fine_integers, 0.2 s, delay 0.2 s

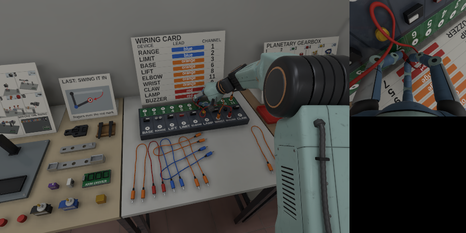R 662 -40 66, 50 42 -76, 60 47 65, 14, tips 0 -21 147, 11 6 143, -11 6 143. Base. Camera 62 195 598, 68 -13 -72, -19 -98 0
66177,-3974,6600,11733,24411,9088,1416,0,-2124,14744,1052,554,14325,-1055,595,14346,0,0,0

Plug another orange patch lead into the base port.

66098,-4043,7115,11730,24392,9113,2749,0,-2035,14505,1902,1063,14728,-1870,1101,14654,3,-5,0
